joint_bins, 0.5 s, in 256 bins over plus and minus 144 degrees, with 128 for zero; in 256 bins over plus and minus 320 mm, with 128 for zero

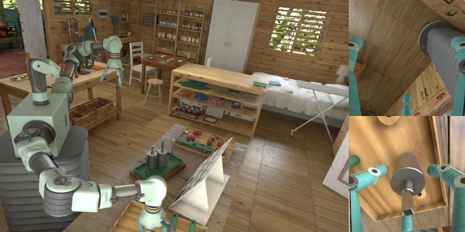R joints 103 64 -112 82 -112 96 -24, 501 -484 109, 0 0 -100, -98 -19 0, 73, tips 0 -45 147, 39 22 147, -39 22 147. L joints -2 122 27 100 -102 133 -90, 329 438 414, 0 0 -100, 44 -90 0, 142, tips 0 82 147, 71 -41 147, -71 -41 147. Torso joints 428. Base. Camera 400 -1075 910, 21 88 -43, 98 -18 10

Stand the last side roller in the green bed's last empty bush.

128 128 128 128 128 128 128 133 128 128 128 128 128 128 128 128 128 128 128 128 128 128 128 128 255 128 128 128 128 128 128 128 128 128 128 128 128 128
